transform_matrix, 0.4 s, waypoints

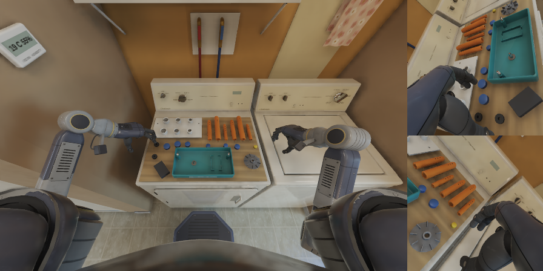R 412 -333 1119, 0 0 -100, 96 27 0, 52, tips 15 13 124, 24 78 125, 6 82 125, -10 40 67, -22 39 60. L 409 266 1119, 0 0 -100, -53 85 0, 86, tips 15 2 125, 24 -97 126, 6 -99 126, -10 -40 65, -21 -39 59. Base. Head 0 55. Camera 105 0 1626, 57 0 -82, 0 -100 0
right matrix: -0.270 0.963 0.001 0.412 0.963 0.270 0.000 -0.333 0.000 0.001 -1.000 1.119; gripper: 0.052; thumb: 0.015 0.013 0.124; index: 0.024 0.078 0.125; middle: 0.006 0.082 0.125; ring: -0.010 0.040 0.067; little: -0.022 0.039 0.060
left matrix: -0.851 -0.525 0.002 0.409 -0.525 0.851 0.005 0.266 -0.004 0.003 -1.000 1.119; gripper: 0.086; thumb: 0.015 0.002 0.125; index: 0.024 -0.097 0.126; middle: 0.006 -0.099 0.126; ring: -0.010 -0.040 0.065; little: -0.021 -0.039 0.059
base: 0.000 0.000 0.000
head: 0.000 0.959

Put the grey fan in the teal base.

right matrix: -0.523 0.852 -0.002 0.415 0.852 0.523 -0.002 -0.301 0.000 -0.003 -1.000 1.073; gripper: 0.034; thumb: 0.015 0.022 0.124; index: 0.024 0.069 0.126; middle: 0.006 0.071 0.125; ring: -0.010 0.040 0.066; little: -0.021 0.039 0.060
left matrix: -0.999 0.043 -0.003 0.393 0.043 0.999 0.004 0.249 0.003 0.004 -1.000 1.106; gripper: 0.089; thumb: 0.015 0.005 0.124; index: 0.024 -0.098 0.125; middle: 0.006 -0.098 0.126; ring: -0.010 -0.041 0.066; little: -0.021 -0.039 0.060
head: -0.002 0.959
